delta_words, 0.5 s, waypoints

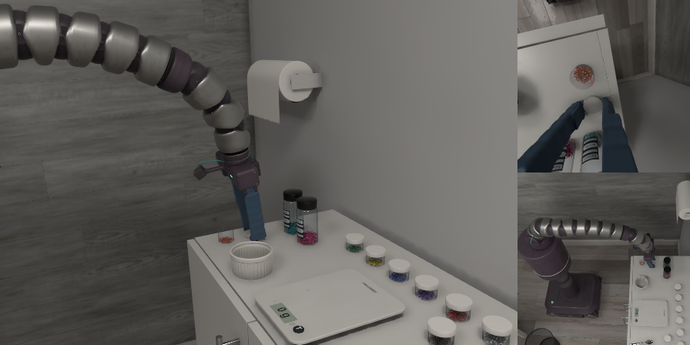R -40 444 1101, 12 98 16, -34 -11 93, 42. Camera 459, -1 27 96, 100 5 0

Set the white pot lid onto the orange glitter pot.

R left 3 up 27 away 2 tipaway 1 cw 3 close 8
